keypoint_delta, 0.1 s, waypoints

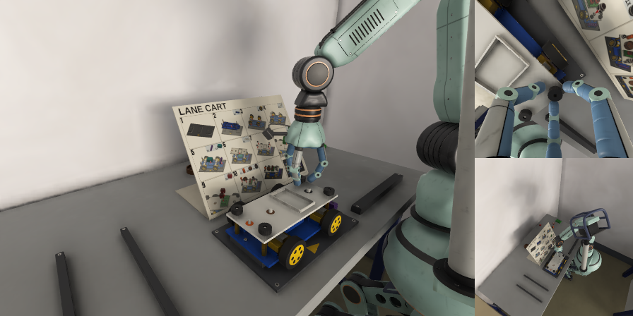R 163 266 544, 0 100 0, 54 0 84, 33, tips 0 -24 147, 22 13 146, -21 12 147. Base. Camera 360, 0 37 93, 100 0 0

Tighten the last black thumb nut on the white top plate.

R500500500525500497474500505t500500500i500500500m500500500 B500500500
